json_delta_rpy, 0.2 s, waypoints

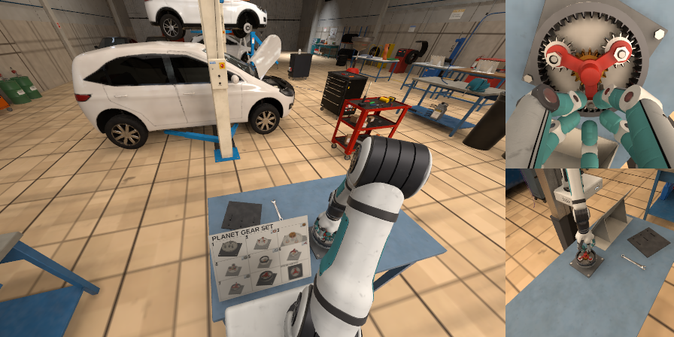R 383 -278 105, 0 0 -100, -89 46 0, 22, tips 0 -19 147, 18 -6 146, 11 15 146, -11 15 146, -18 -6 147. Base. Camera 25 165 883, 76 -18 -63, -23 -97 0

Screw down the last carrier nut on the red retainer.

{"arm": {"position": {"x": 1.8, "y": -1.5, "z": 11.2}, "rotation": {"roll": 0.0, "pitch": 0.1, "yaw": 3.5}, "thumb": {"thumb_x": 0.0, "thumb_y": 0.4, "thumb_z": -0.3}, "index": {"index_x": -0.2, "index_y": -0.1, "index_z": 0.0}, "middle": {"middle_x": 0.0, "middle_y": 0.2, "middle_z": 0.0}, "ring": {"ring_x": -0.6, "ring_y": 0.2, "ring_z": 0.5}, "little": {"little_x": 0.3, "little_y": -0.2, "little_z": 0.1}}, "base": {"forward": -0.1, "left": 0.0, "turn_left": 0.0}}
